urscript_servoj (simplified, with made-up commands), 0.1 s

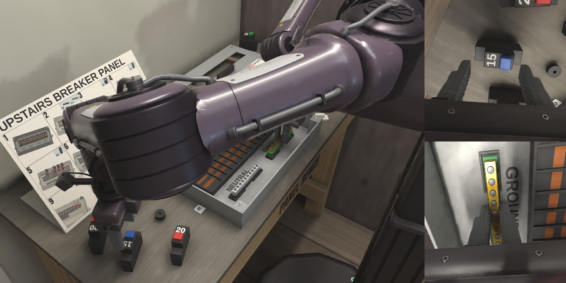R joints 64 46 -111 121 -63 -35 80, 263 -154 859, 0 0 -100, 98 -18 0, 11. L joints 94 62 -123 98 -61 -2 -37, 444 353 928, 0 0 -100, 32 -95 0, 60. Torso joints 852. Base. Camera 66 693 1572, 34 -68 -65, -90 -44 -1
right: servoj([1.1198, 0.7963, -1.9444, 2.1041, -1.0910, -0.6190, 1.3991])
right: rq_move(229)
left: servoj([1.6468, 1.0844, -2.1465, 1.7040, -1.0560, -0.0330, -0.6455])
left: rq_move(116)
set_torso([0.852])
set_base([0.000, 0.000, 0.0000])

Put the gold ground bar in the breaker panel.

right: servoj([1.1078, 0.7957, -1.9495, 2.0856, -1.0678, -0.6245, 1.3746])
right: rq_move(255)
set_base([0.000, 0.000, 0.0003])
